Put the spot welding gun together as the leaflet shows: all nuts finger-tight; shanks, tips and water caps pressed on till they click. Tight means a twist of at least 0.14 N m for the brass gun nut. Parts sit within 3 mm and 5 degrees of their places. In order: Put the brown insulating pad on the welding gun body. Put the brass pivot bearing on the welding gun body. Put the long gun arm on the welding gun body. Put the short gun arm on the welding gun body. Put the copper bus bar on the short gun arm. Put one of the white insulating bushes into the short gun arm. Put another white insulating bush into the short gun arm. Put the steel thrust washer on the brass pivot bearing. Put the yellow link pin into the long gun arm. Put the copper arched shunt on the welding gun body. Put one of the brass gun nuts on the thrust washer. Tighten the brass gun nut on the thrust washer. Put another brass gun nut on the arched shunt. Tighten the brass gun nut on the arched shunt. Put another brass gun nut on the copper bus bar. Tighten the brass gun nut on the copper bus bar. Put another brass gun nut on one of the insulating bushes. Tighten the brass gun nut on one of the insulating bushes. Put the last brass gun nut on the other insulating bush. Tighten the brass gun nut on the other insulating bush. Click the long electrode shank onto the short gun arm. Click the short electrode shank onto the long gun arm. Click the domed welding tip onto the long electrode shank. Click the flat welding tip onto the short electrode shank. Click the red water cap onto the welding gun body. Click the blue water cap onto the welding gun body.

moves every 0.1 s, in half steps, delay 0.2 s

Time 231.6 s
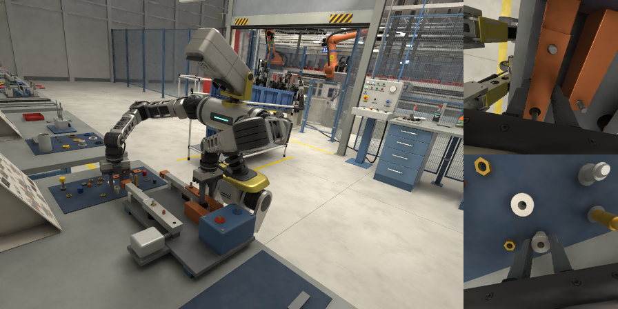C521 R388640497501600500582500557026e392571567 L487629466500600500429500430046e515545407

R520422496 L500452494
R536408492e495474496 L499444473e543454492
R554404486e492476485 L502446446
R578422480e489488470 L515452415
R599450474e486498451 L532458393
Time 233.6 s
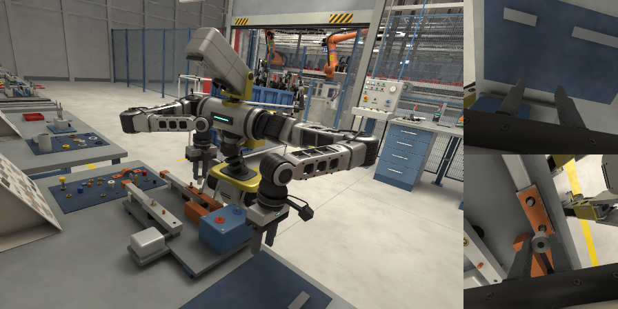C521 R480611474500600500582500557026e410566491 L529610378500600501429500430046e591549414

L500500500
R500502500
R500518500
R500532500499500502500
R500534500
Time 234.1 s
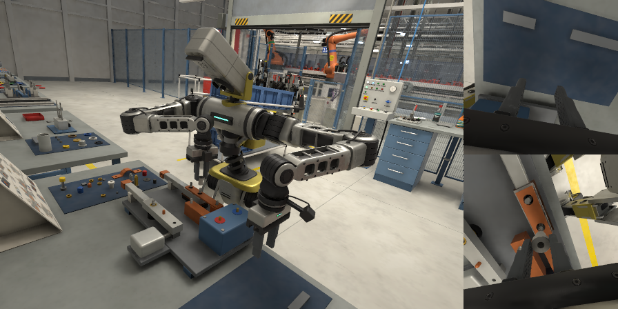C521 R480613473501600500582499557026e410567492 L529610378500600500429500430046e591549414

R500532500
R500526500
R499518502500496500500
R499510502500478500500
R500504500500458500500
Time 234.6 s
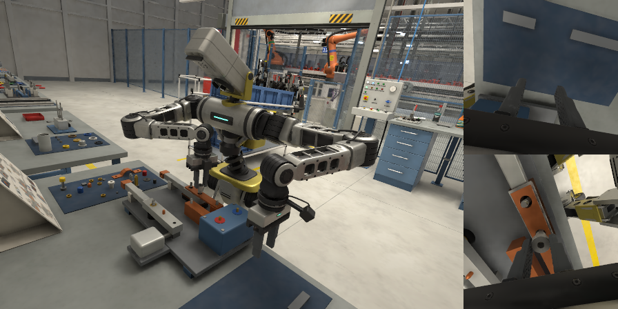C521 R480621474500600499581500558026e410571493 L529610378500600500429500430046e591549414

R499504502502448501500
R496504502502446501500
R497502500500446500500
R498502499500446500500
R500506500502448501500
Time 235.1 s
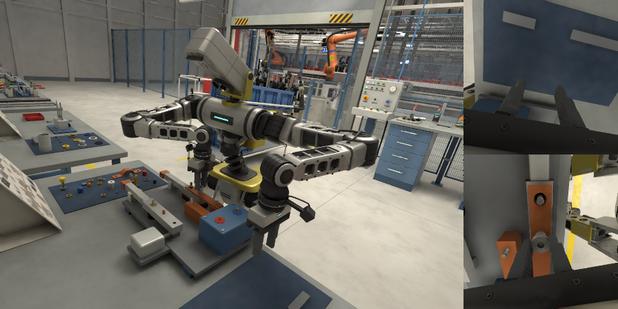C521 R480622473501600499541500591026e410569493 L529610378500600500429500430046e591549414

R499508502502448501500
R496504499500446500500
R494502495500446500500
R497502497500448500500
R501502498499448502500
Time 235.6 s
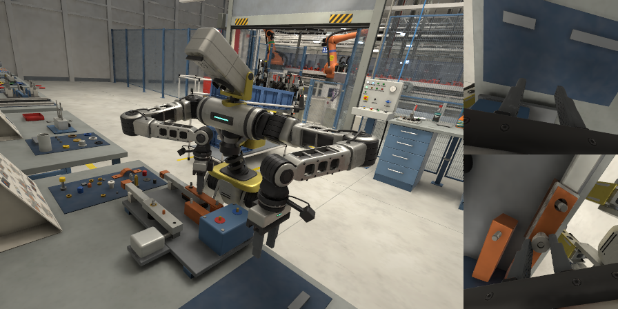C521 R480623473501600500491500600026e409567492 L529610378500600500429500430046e591549414

R497502500499448502500
R493502502500448500500
R496502502500446500500
R500504500500450503500
R500502500500470503500
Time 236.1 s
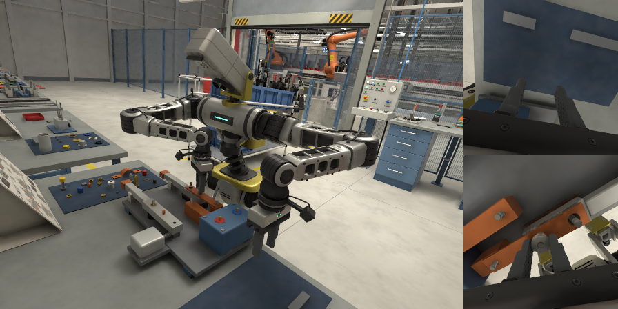C521 R480623473501600500447501585026e409565492 L529610378500600500429500430046e591549414

R500500500
hold
hold
R500508500
R500514500
R500514500
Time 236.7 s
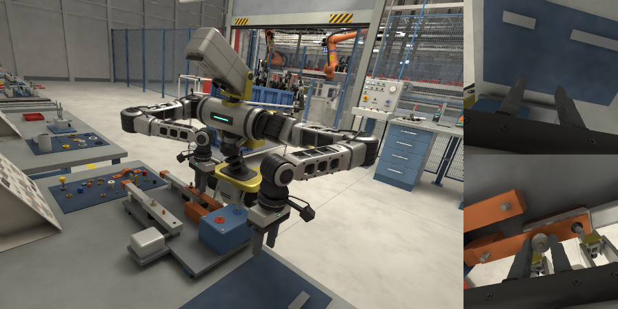C521 R480624473500600500436500577026e410565491 L529610378500600500429500430046e591549414

R500510500500500500514
R500506500
hold
hold
R500496500
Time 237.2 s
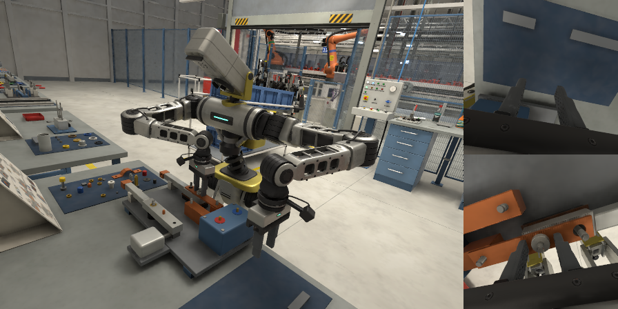C521 R480627473500600500436500577040e410566491 L529610378500600500429500430046e591549414

R499476502
R492454503
R467454511500504500500
R435464521500510500504
R407480531501514498500
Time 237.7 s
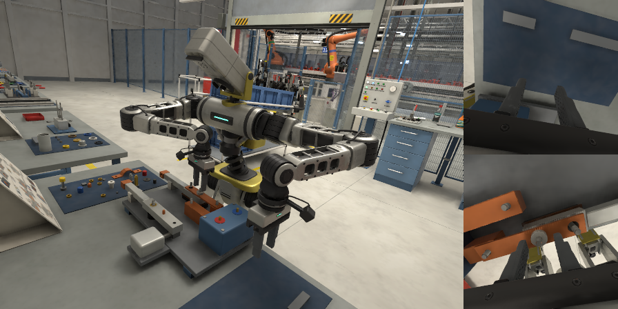C521 R477619474500600500437500578040e407561494 L529610378500600500429500430046e591549414

R389494537500516500500
R382500539500518500500
R380502539500518500500
R378502540502518501500
R381500540502518501500
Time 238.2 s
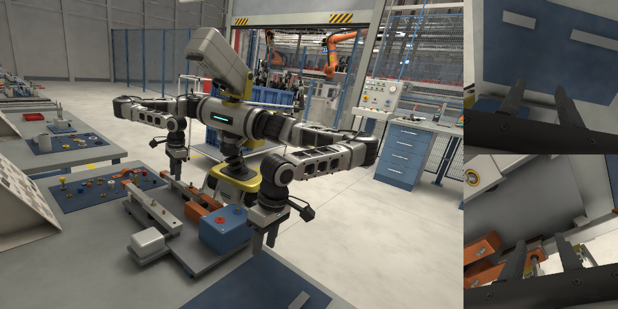C521 R443617485501600499452501588044e389559528 L529610378500600500429500430046e591549414

R380502539502518501500
R380506539502518501500
R381516537500516500500
R382526536500516500500
R384538537502518501500
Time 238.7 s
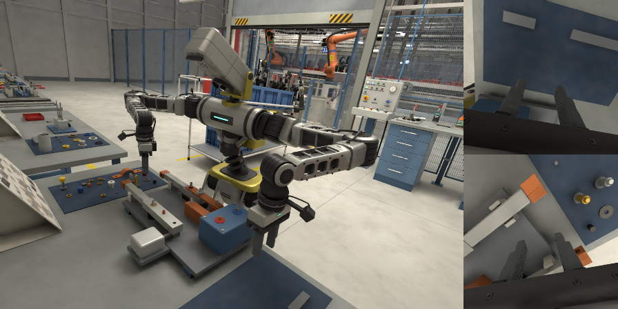C521 R410619497501600500467501594044e389558564 L529610378500600500429500430046e591549414

R389548537500516503500
R398558533500514503500
R406562530500514500500
R428554522500512500500e500504500
R453538515500508503500e498500496
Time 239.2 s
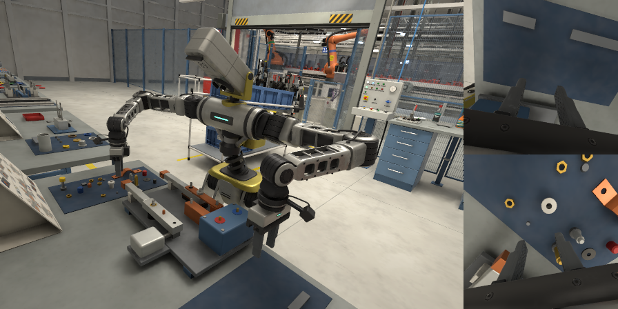C521 R384632505501600500480500598044e393560575 L529610378500600500429500430046e591549414

R476518506
R493506502
hold
hold
hold
R501512498
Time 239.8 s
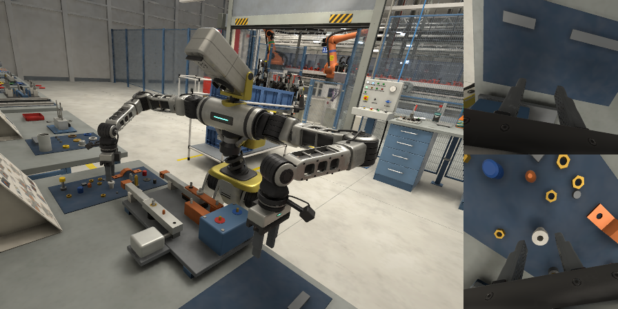C521 R377637508500600500483500599044e393560575 L529610378500600500429500430046e591549414

R503524497
R501528498
R500524500
R502514501
hold
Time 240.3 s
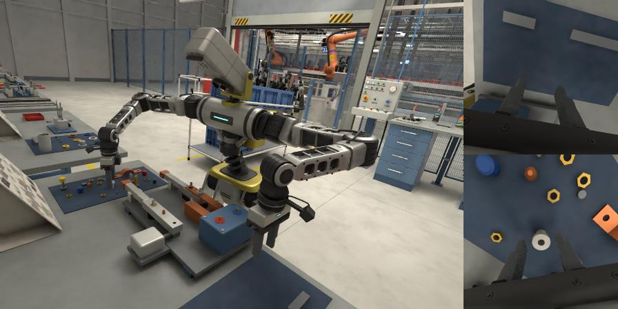C521 R377643507500600500483500599044e392561573 L529610378500600500429500430046e591549414

hold
R498498499500500500460
R498500499500500500460
R501500498500500500461
hold
hold
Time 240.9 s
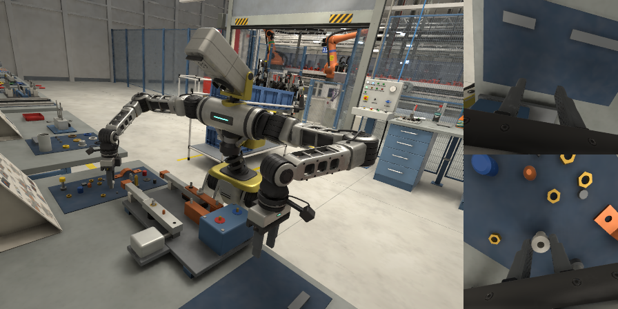C521 R378643507500600500484500599026e392561573 L529610378500600500429500430046e591549414

hold
R504476498
R511450496
R533438492
R557440486
R585442478
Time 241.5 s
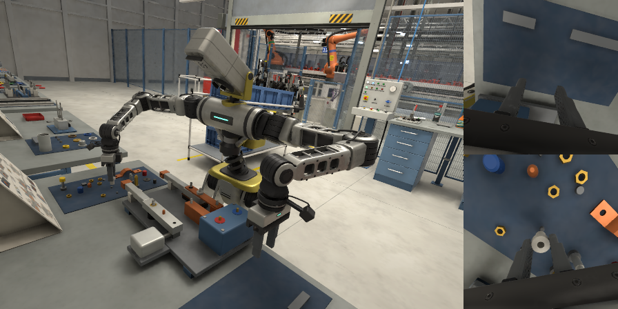C521 R383633506500600500483500599026e393559575 L529610378500600500429500430046e591549414

R603444472
R609446472
R610446470e482486453 Le500502500
R614450469
R615456464
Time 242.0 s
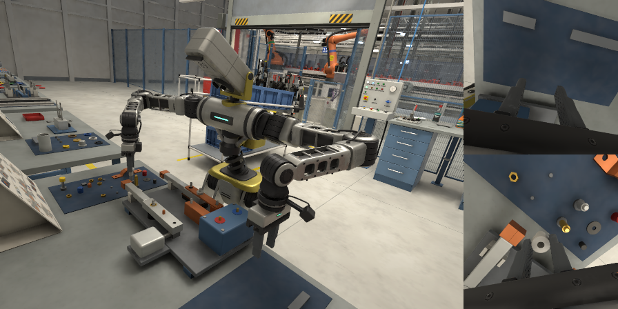C521 R409619499499600500483500599026e391557569 L529610378500600500429500430046e591549414

R615472459
R614484453e488492366
R617492456e503494355
R621498464e521500352
R623502477e536502357
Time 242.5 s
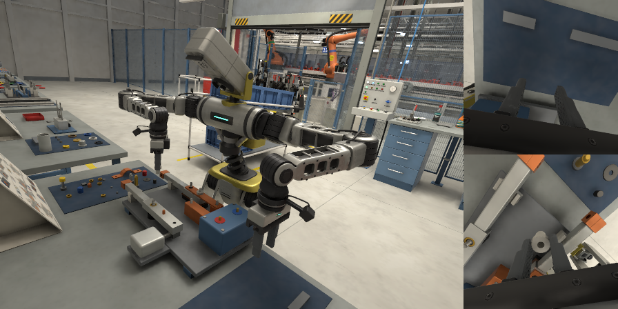C521 R441611488499600500483500599026e387555536 L529610378500600500429500430046e591549414

R617500487e548500370
R593500496
R565500498
R533500499
hold
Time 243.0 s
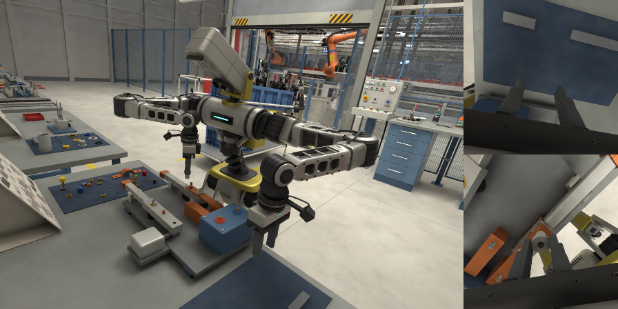C521 R468611484500600500483500599026e399555504 L529610378500600500429500430046e591549414

hold
hold
R501518498
R501534498
R500538500
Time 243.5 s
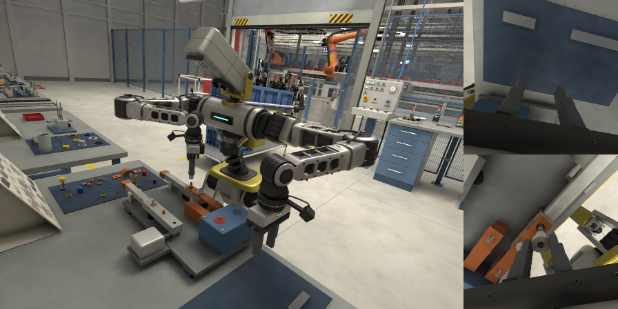C521 R469613484500600500484500599026e400556503 L529610378500600500429500430046e591549414

R500532500
R500524500
R500518500500504500500
R500510500500522500500
R500506500500544500500
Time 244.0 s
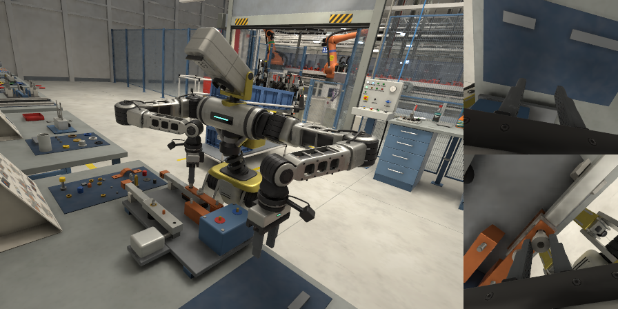C521 R469621484500600500485500599026e400561503 L529610378500600500429500430046e591549414

R497504500500552500500
R497502500500552500500
R498502499499552502500
R500502497499554502500
R500504500500554500500
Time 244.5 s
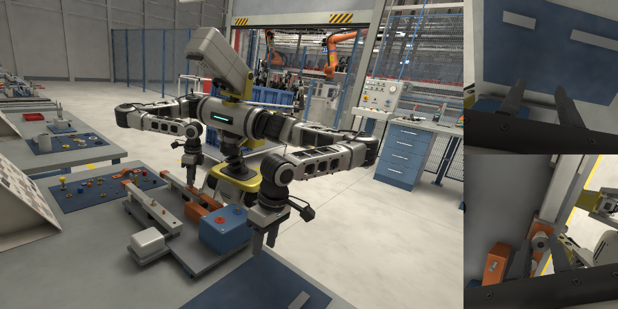C521 R469622484500600500536500593026e400564504 L529610378500600500429500430046e591549414

R499506502500554500500
R497506500500552500500e500506503
R495504496500552500500
R498502496499554502500
R501502498499554502500
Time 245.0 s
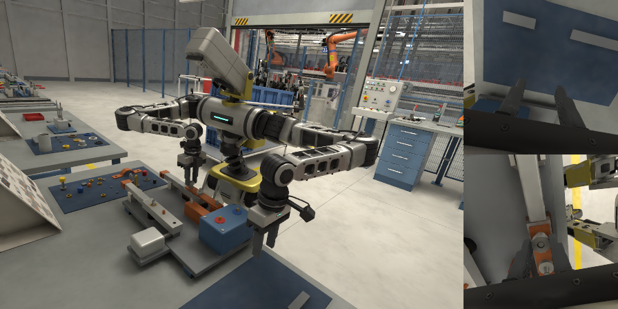C521 R469623484501600500574499568026e399567505 L529610378500600500429500430046e591550414

R497502500499552502500
R494502500500552500500
R497502500500554500500
R501504498500550503500
R501502498500530503500
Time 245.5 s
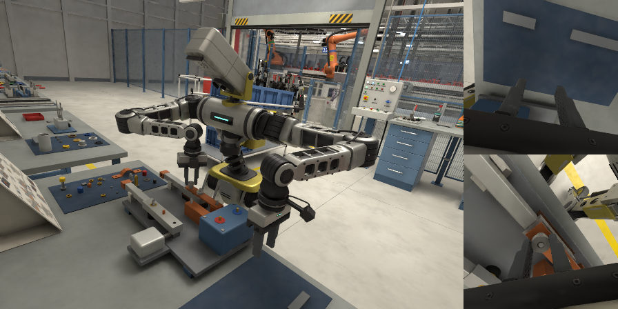C521 R469623484501600500598499522026e400571505 L529610378500600500429500430046e591550414

R500500500500510500500
R500500500
hold
R500502500
R500508500
R500512500
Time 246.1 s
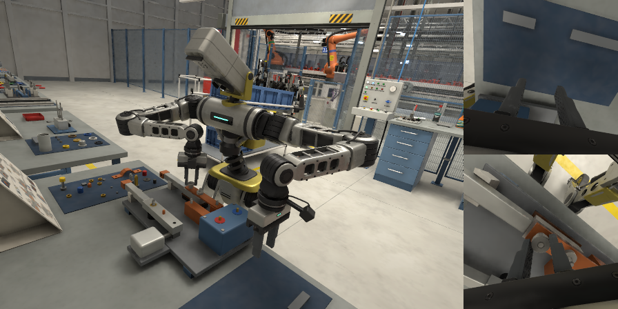C521 R469624484500600500600500509026e400572505 L529610378500600500429500430046e591550414

R500512500
R500512500500500500513
hold
hold
hold
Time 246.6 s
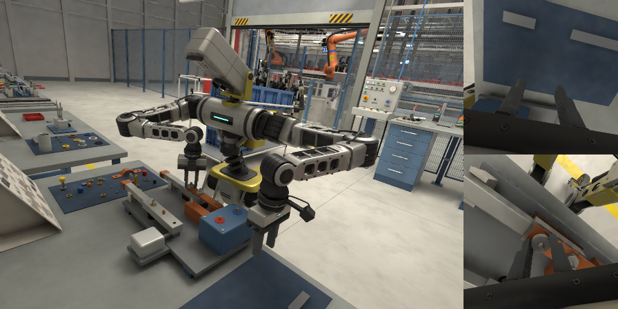C521 R469627484500600500600500509039e400573505 L529610378500600500429500430046e591550414

R500496500
R498474499
R490454499500500500508
R462454499500496500500
R429466500500492500500
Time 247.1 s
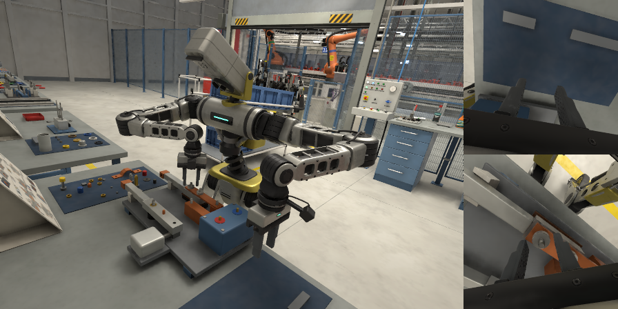C521 R469621484500600500600500509045e400570506 L529610378500600500429500430046e591550414

R400482506500490500500
R382494517500488500500
R376500533500488500500 L500500500
R380500547500490500500
R387500561502490501500e501474652
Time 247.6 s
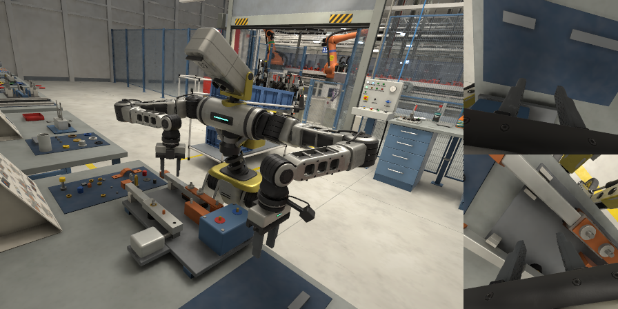C521 R441617488501600499598499518047e387563537 L529610378500600500429500430046e591550414

R393502572502490501500
R400504583500492500500
R412512590500492500500
R435540591502490501500
R460570590500490503500
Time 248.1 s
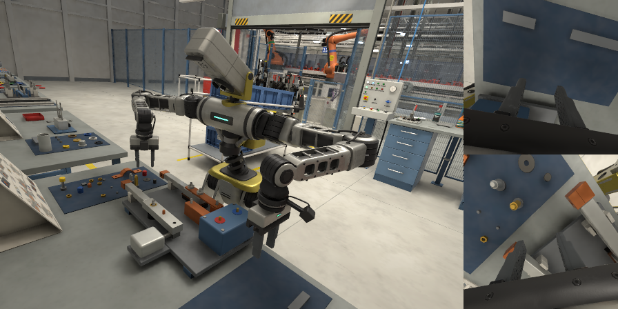C521 R412618509501600499596499526047e395558579 L529610378500600500429500430046e591550414

R485584588500492503500
R502584584502494501500
R509568566500494500500
R509546545
R506522524
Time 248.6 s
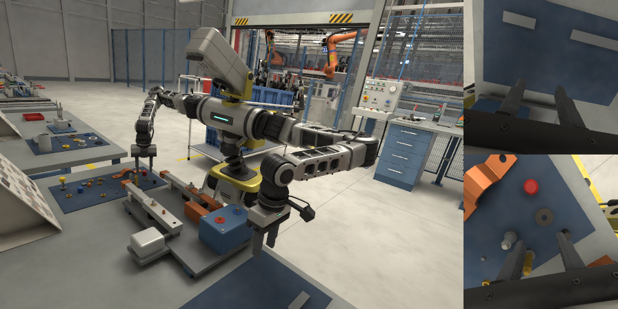C521 R408639531500600500594500534047e408553597 L529610378500600500429500430046e591550414

hold
hold
hold
hold
R498516499
R498532499
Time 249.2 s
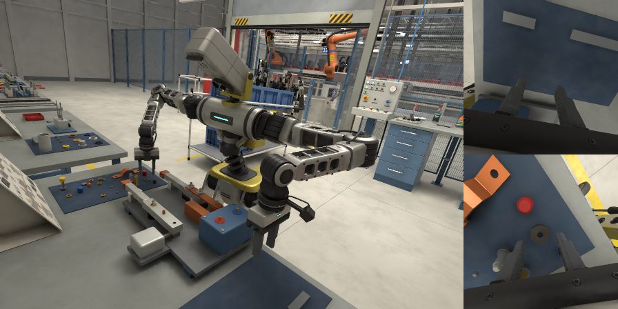C521 R409641534500600500594500534047e410552598 L529610378500600500429500430046e591550414

R499534502
R500528500
R500516500
hold
hold
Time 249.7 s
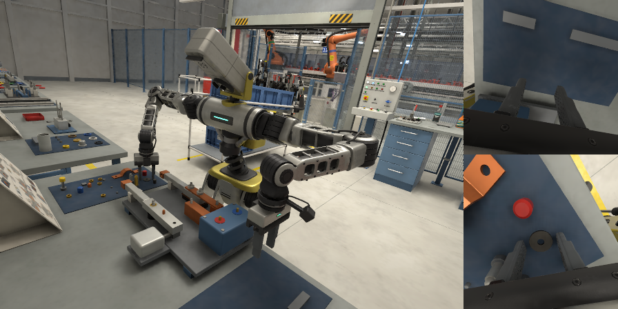C521 R409649534500600500594500534047e406555595 L529610378500600500429500430046e591550414

R500500500500500500460
R500500500500500500460
R500500500500500500465
hold
hold
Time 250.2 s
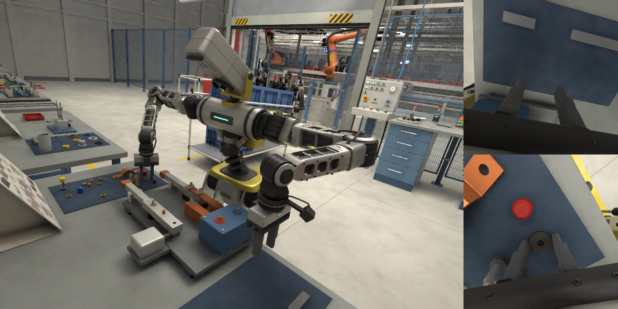C521 R409649534500600500594500534034e406555595 L529610378500600500429500430046e591550414

hold
R500476497
R499448489
R498434469500498500500
R494430445500496500500
R498424422500494500500
R506420407500492500500
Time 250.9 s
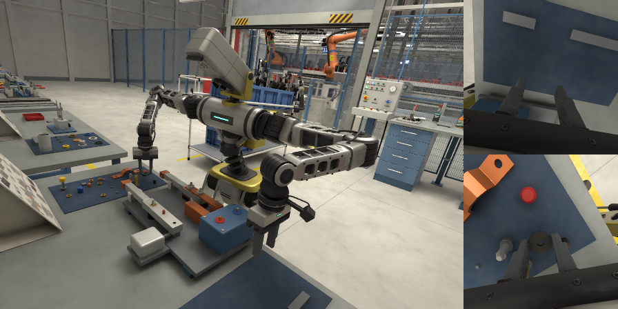C521 R408635528500600499594500535034e406554595 L529610378500600500429500430046e591550414

R521428399501492498500
R536442394501492498500e434514383
R548468389500490500500e443510361
R557488385499488502500e458514350
R561500383500488500500e474514346
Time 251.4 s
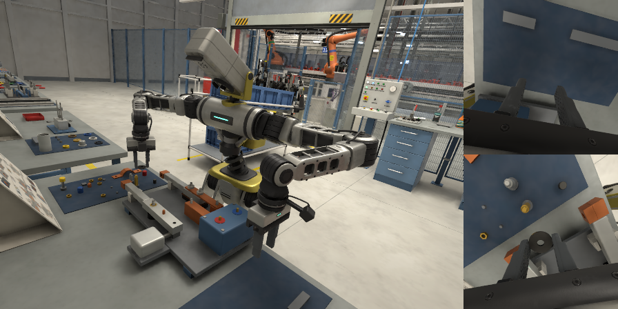C521 R415618499500600500590500543034e390559567 L529610378500600500429500430046e591550414

R561500383500490500500
R561500383497490500500
R559500382497488500500
R557500385498488499500
R554502394498490499500
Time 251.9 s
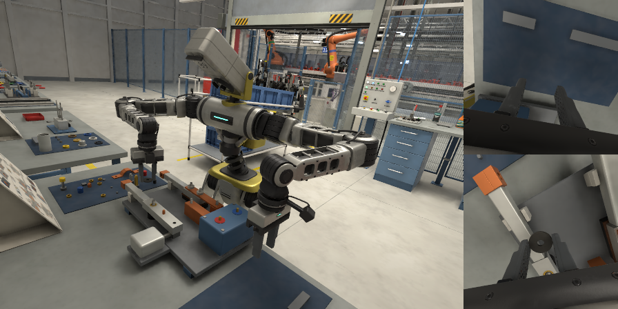C521 R432618467500600501585500552034e390563525 L529610378500600500429500430046e591549414

R540514423497492500500
R522526453
R507520480
R501508496
hold
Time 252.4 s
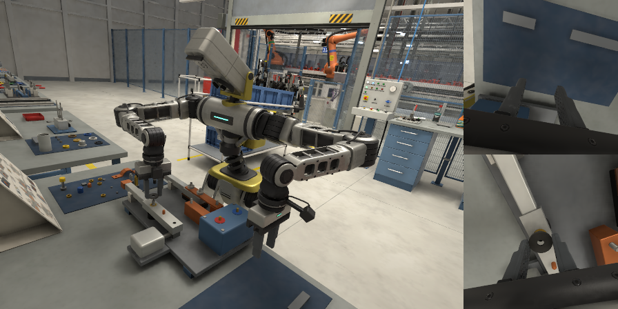C521 R441622449500600500582500557034e398565507 L529610378500600500429500430046e591549414

hold
R500508500
R500514500
R500520500
R500522500
